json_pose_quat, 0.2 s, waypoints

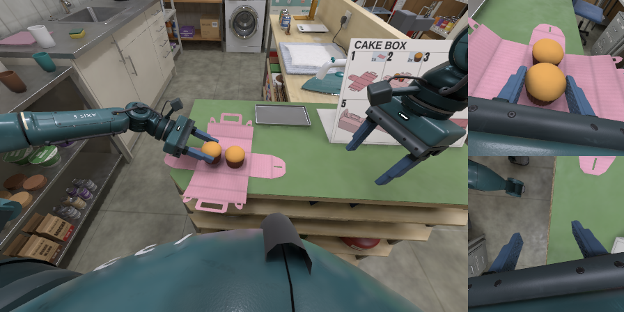R 385 -194 1044, -7 15 -99, 90 43 0, 77. L 453 153 927, 6 -88 -47, -100 -6 0, 58. Base. Head 12 49. Camera 105 16 1329, 64 13 -76, 20 -98 0
{"right": {"position": [0.385, -0.194, 1.044], "rotation": [0.073, -0.531, -0.843, -0.046], "gripper": 0.077}, "left": {"position": [0.453, 0.153, 0.927], "rotation": [0.352, 0.625, -0.586, 0.376], "gripper": 0.058}, "base": [0.000, 0.000, 0.000], "head": [0.201, 0.861]}

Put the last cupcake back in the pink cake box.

{"right": {"position": [0.385, -0.193, 1.044], "rotation": [0.073, -0.533, -0.842, -0.044]}, "left": {"position": [0.452, 0.152, 0.917], "rotation": [0.347, 0.628, -0.588, 0.373], "gripper": 0.076}, "head": [0.202, 0.861]}
